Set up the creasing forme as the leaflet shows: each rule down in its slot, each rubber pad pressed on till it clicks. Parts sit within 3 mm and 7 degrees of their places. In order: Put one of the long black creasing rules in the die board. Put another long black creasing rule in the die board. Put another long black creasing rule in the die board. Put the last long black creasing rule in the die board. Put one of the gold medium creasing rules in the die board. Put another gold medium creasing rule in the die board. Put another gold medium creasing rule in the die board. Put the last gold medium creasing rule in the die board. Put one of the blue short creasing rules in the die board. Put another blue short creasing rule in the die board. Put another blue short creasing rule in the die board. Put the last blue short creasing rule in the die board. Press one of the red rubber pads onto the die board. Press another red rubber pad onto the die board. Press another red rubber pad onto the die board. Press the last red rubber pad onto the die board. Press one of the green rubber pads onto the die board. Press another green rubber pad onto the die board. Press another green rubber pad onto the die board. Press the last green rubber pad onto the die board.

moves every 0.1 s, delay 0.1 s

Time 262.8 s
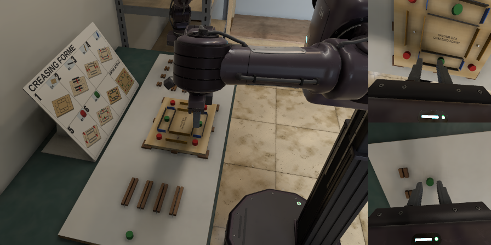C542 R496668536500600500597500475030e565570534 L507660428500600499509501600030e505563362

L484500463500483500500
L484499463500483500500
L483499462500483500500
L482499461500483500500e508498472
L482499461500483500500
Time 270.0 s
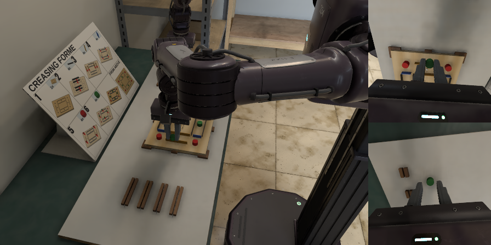C542 R496668536500600500597500475030e565569534 L489660414501600501403501525017e507563347

L506506516
L505507510
L503506505
L502506500
L501506498
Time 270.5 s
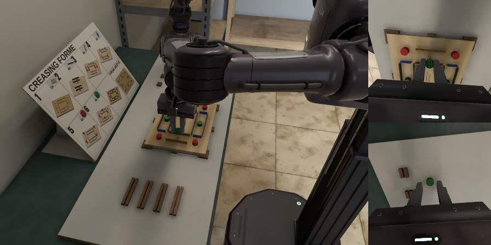C542 R496668536500600500597500475030e565569534 L492663423502600501403501525017e505565356

L501505499
L501503499
L501502498
L501502498
hold
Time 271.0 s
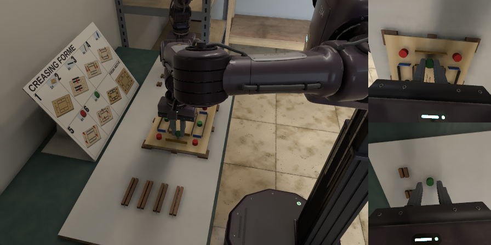C542 R496668536500600500597500475030e565569534 L493666422502600501403501525017e505566356

L501500499
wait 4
L501499498
hold
L500500498
hold
hold
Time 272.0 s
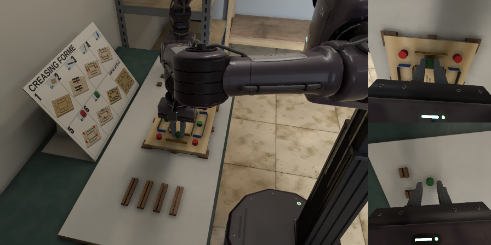C542 R496668536500600500597500475030e565569534 L493667422501600501403501525017e505566356

hold
L501500498
L500502498
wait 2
L501501499
L501502499
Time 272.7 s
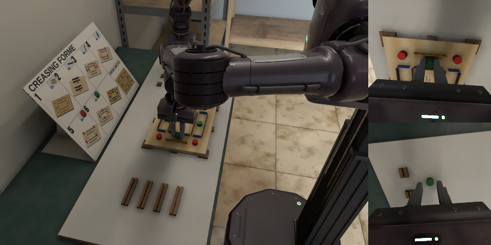C542 R496668536500600500597500475030e565569534 L492668422502600501403501525017e505567356

L501502498
L500502498
L501502498
hold
hold
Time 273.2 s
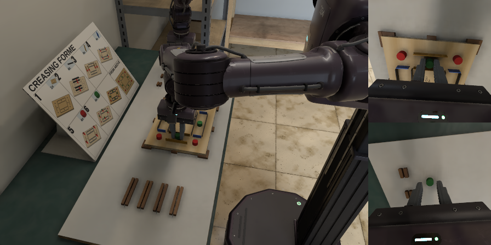C542 R496668536500600500597500475030e565569534 L492668422501600501403501525017e505567356

L501503498
L501504499
L501504499
L500502499
L500503499
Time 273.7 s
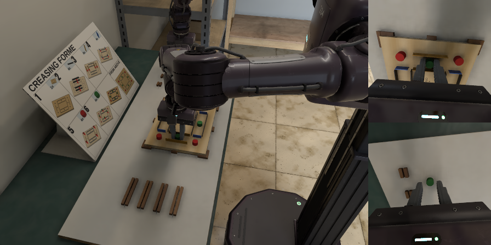C542 R496668536500600500597500475030e565569534 L492670422502600501403501525017e505568356

L501504499
L500505498
L500507498
hold
hold
hold
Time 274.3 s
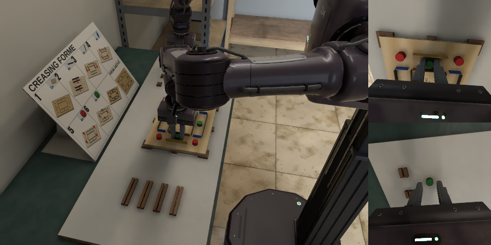C542 R496668536500600500597500475030e565569534 L492670422501600501403501525017e505568357

hold
L500504498
L500502498
L500501498
L500499498
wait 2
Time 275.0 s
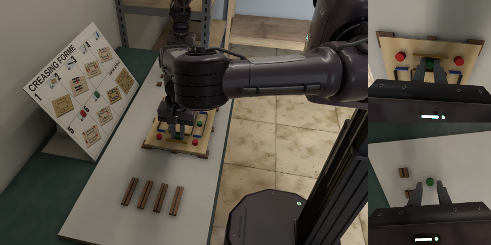C542 R496668536500600500597500475030e565569534 L492670422502600501403501525017e505569356

L500499498500499501509
hold
L500499498500500500500
hold
L500498498
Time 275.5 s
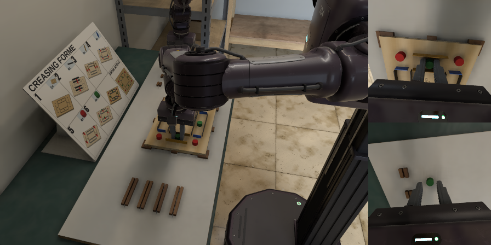C542 R496668536500600500597500475030e565569534 L492670422502600501403501524017e505569356

L500497498500500501509
hold
L501496499500500500509
L501496499
Re496500497 L501496499e500496504
hold
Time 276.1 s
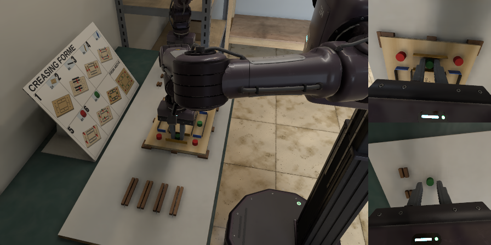C542 R496668536500600500597500475030e565569534 L492669422501600501403501524018e505568356

hold
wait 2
L501499499500500500515
L501499499500500500506
hold
hold
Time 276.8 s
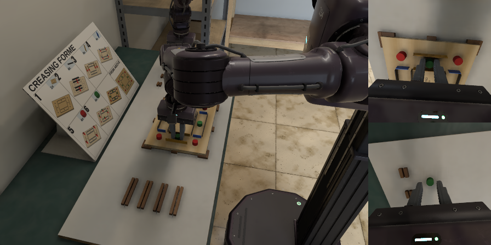C542 R496668536500600500597500475030e565569534 L492669422501600501403501524017e505567357

hold
L501499499500500500497
hold
hold
L501500498500500500509
L501500498500500500497
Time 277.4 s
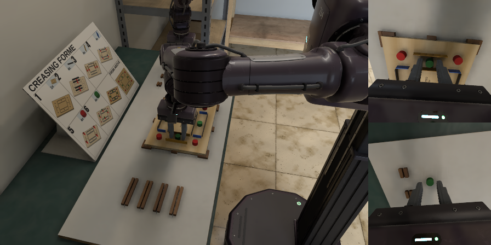C542 R496668536500600500597500475030e565569534 L492669422501600501403501524029e505567357

hold
hold
hold
hold
L501499499501500500497
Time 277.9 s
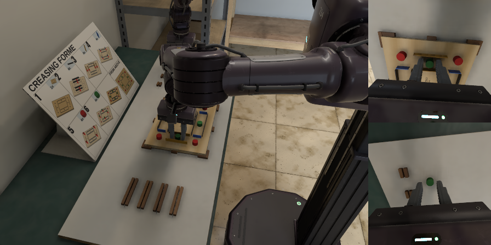C542 R496668536500600500597500475030e565569534 L492669422501600500403501524026e505567357

hold
hold
hold
L501494500
L500488500500500500527
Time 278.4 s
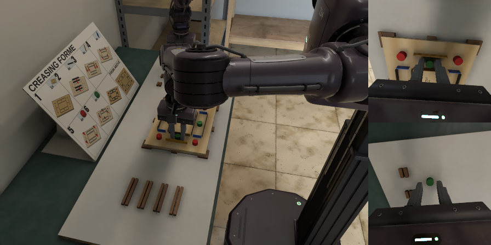C542 R496668536500600500597500475030e565569534 L492669422502600501403501524023e505567356

L500485498
L502483495
L506480486
L509479475
L510482466
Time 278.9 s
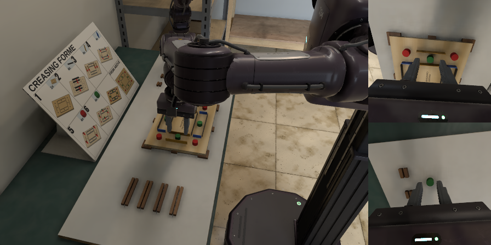C542 R496668536500600500597500475030e565569534 L493660420501600501403501524049e506563352

L510486460e511490465
L511489456
L512491455
L511493455
L511494454
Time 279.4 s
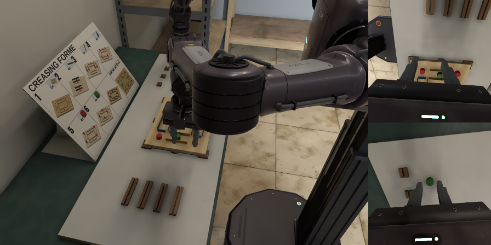C542 R496668536500600500597500475030e565569534 L498653398501600502403501524050e513558330

L511495455499500500500e525499464
L509495458
L509494458
L510495457
L509496457
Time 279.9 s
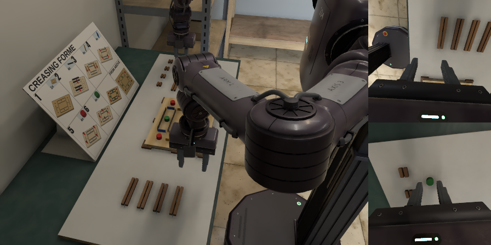C542 R496668536500600500597500475030e565569534 L503650373501600501403501524050e529559308

L507498457
L506499460
L506499465
L505499473
L503500481
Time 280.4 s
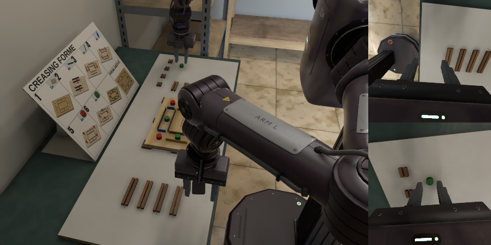C542 R496668536500600500597500475030e565569534 L506649351501600501403501525050e549566294

L502500490
hold
L501499500
hold
hold
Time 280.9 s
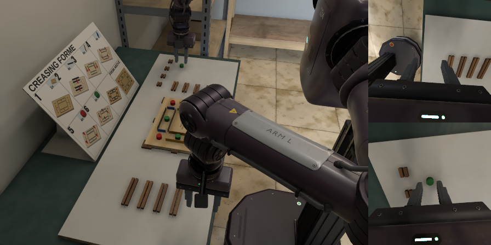C542 R496668536500600500597500475030e565569534 L507649346501600501403501524050e554568292

hold
hold
L501499501
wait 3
R502502500
R502505499
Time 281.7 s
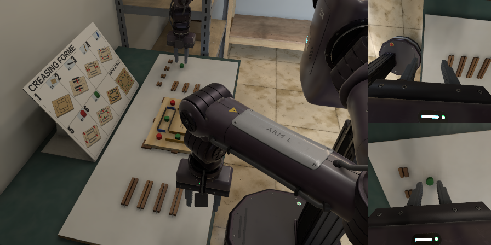C542 R496668536500600500597500475030e565569534 L507649346501600501403501524050e554568292

R502506500
R501506500
R501505500
R501504499
R501504499
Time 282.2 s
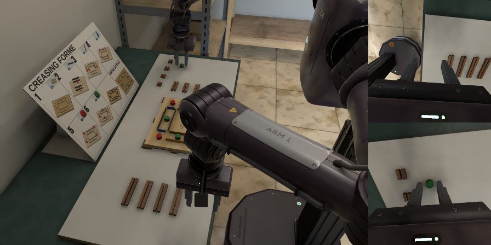C542 R496672536500600500597500475030e565571533 L507649346501600501403501524050e554568292

R501503500
hold
R502500500
R502500500500500500470
hold
hold
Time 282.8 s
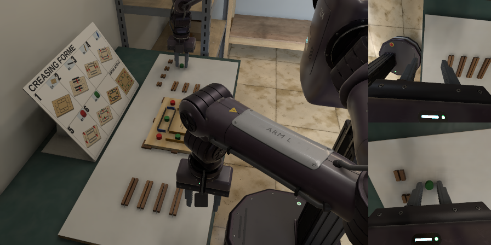C542 R496673536500600500597500475030e564572533 L507649346501600501403501524050e554568292

hold
hold
hold
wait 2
R501494500
R501488499
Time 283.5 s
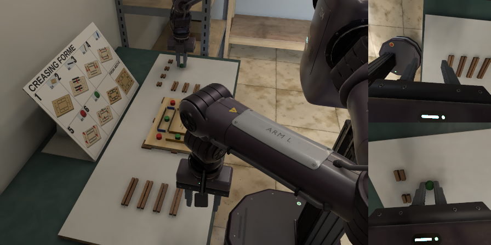C542 R496673536500600500597500475017e564572533 L507649346501600501403501524050e554568292

R501481497
R502478493
R503477483
R504480473
R504487467
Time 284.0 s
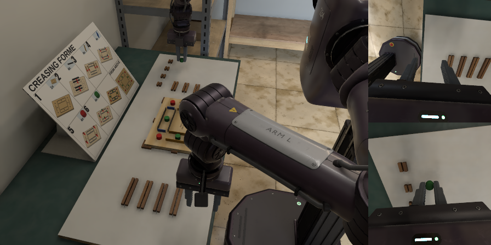C542 R497664532500600500597500475017e567567535 L507649346501600501403501524050e554568292

R505496464
R505500462
R504499461e489494492
R504499462
R503499463
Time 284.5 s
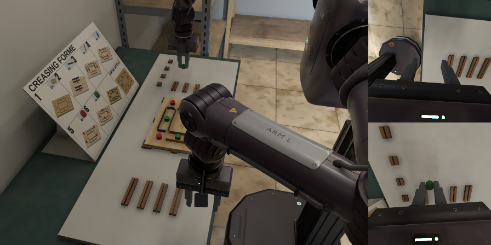C542 R498661512500600500597500475017e564566533 L507649346501600501403501524050e554568292

R504500462
R504500462
R504499462e483497484
R505499461e482490483
R505499461
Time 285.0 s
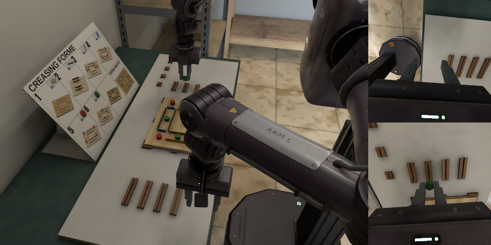C542 R499661490500600500597500475017e557565528 L507649346501600501403501524050e554568292

R504501462
R505501463
R504500465e484501480
R504503470
R503505476
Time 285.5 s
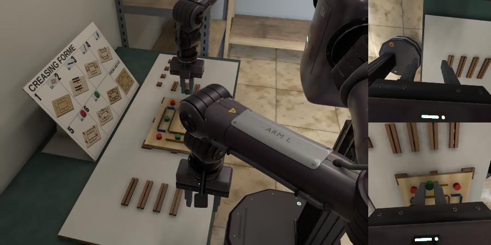C542 R501661469500600500597500475017e548565518 L507649346501600501403501524050e554567292

R503505483
R503506489
R502506495
R501505499
R501505501
